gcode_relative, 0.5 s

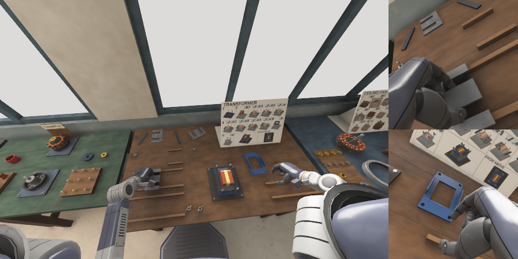R 309 -444 889, 1 18 -98, 100 -2 0, 24, tips 15 20 124, 15 74 125, 6 43 74, -10 41 66, -21 39 59. L 390 195 822, 1 -19 -98, -100 0 -1, 21, tips 15 -23 125, 15 -74 126, 6 -43 74, -10 -40 66, -21 -39 59. Base. Camera 108 -9 1543, 65 -7 -76, -10 -99 0

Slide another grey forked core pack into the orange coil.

T1 G91 G1 X0.0 Y0.0 Z0.0 A0.0 B0.0 C0.0 S23.9
T2 G91 G1 X0.2 Y-0.1 Z5.7 A0.0 B0.0 C0.0 S3.7
T2 M100 (thumb) 0.8 -14.2 -3.9
T2 M100 (index) 2.1 15.6 -3.6
T2 M100 (middle) 0.1 0.3 -6.7
T2 M100 (ring) 0.1 0.3 -5.6
T2 M100 (little) 0.4 -0.1 -5.2
